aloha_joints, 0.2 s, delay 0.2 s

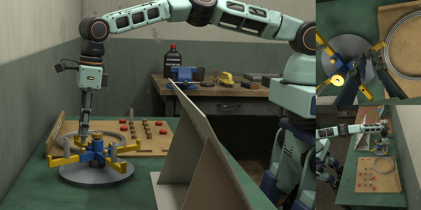R joints 10 74 50 49 -51 68 19, 725 106 954, 10 3 -99, 15 -99 -1, 14. Torso joints 453. Base. Camera 640 1147 1249, -12 -97 -21, -99 11 4
[0.173, 1.288, 0.877, 0.850, -0.896, 1.188, 0.329, 0.10, 0.453, 0.000, 0.000, 0.000]

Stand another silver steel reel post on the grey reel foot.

[0.174, 1.288, 0.875, 0.853, -0.895, 1.183, 0.329, 0.20, 0.453, 0.000, 0.000, 0.000]
